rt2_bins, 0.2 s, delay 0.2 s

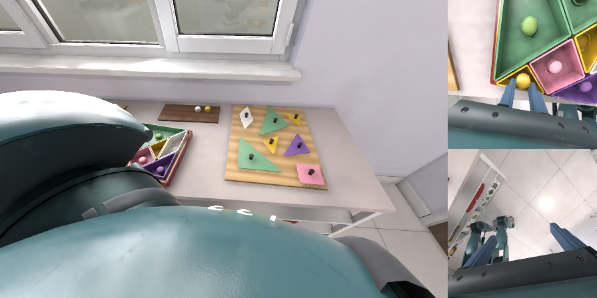R 287 -385 310, 0 0 -100, 0 -100 0, 110. L 101 550 62, 0 0 -100, 47 -88 0, 26. Base. Head 40 50. Camera 88 49 527, 49 41 -77, 64 -77 0

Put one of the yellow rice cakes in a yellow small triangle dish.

0 128 128 128 128 128 128 0 129 129 125 128 128 128 200 128 128 128 128 128
